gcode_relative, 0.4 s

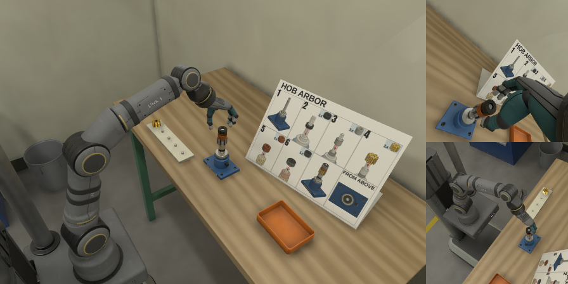R 531 22 184, 1 -1 -100, 96 -28 1, 48, tips 12 9 105, 20 70 105, 5 69 105. Base. Camera 60 -607 781, 44 62 -65, 82 -57 1

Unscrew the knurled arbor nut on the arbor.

G91 G1 X2.6 Y-2.6 Z-5.4 A0.2 B0.1 C-14.2 S48.6
